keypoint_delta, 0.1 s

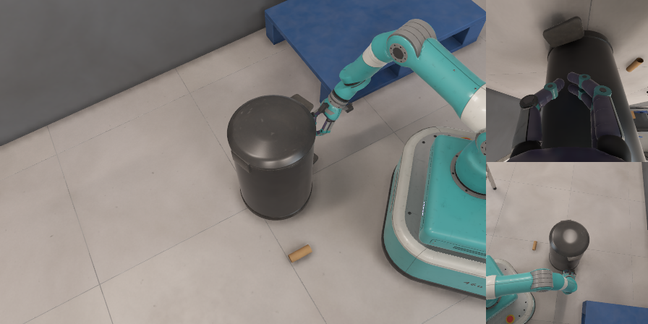R 111 1178 801, -50 84 -21, 42 2 -91, 4, tips 0 -11 122, 10 8 123, -10 8 123. Camera 1360, -9 86 51, 99 10 0

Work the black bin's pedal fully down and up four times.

R480547518499495484497494494t500500500i500501500m500501500
